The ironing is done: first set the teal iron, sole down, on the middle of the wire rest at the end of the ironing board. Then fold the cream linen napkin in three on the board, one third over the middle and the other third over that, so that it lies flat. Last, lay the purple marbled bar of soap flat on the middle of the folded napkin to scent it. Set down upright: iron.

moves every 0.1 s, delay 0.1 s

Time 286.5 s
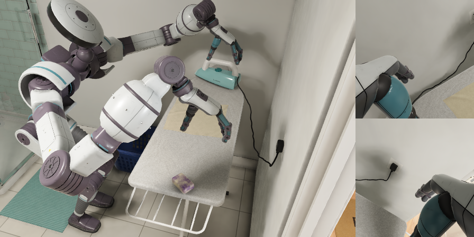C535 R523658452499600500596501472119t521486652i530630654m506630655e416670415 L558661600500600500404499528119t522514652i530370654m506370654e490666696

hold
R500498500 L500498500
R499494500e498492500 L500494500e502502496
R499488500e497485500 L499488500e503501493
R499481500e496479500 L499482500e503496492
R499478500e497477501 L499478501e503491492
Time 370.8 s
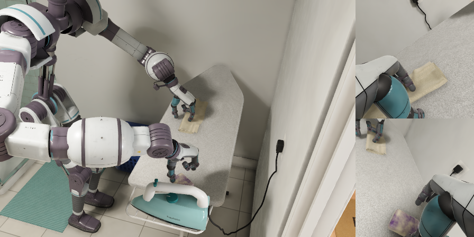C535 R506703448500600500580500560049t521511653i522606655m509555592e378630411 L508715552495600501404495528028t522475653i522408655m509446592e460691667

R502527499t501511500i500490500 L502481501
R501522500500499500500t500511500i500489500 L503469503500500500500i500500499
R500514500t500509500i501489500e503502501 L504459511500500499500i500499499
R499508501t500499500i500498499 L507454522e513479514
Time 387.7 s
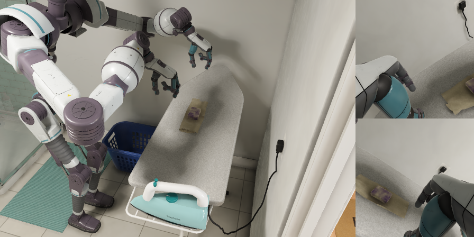C535 R488675542500600500596500472039t521517653i521599655m509554593e429639440 L530673608499600500404499528027t522475653i522409654m509446593e453659710

hold
hold
hold
hold
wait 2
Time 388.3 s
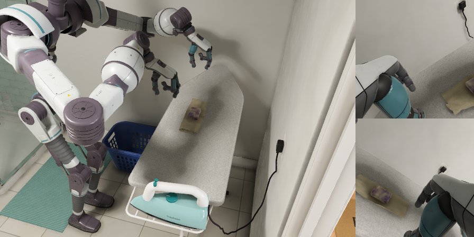C535 R488675542500600500596500472039t521517653i521599655m509554593e429639440 L530673608499600500404499528027t522475653i522409654m509446593e453659710

hold
hold
hold
hold
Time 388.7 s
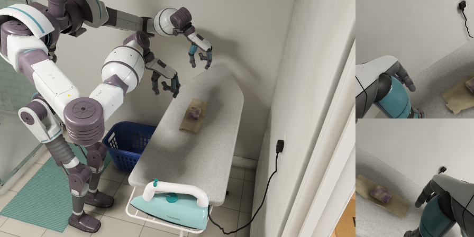C535 R488675542500600500596500472039t521517653i521599655m509554593e429639440 L530673608499600500404499528027t522475653i522409654m509446593e453659710

done
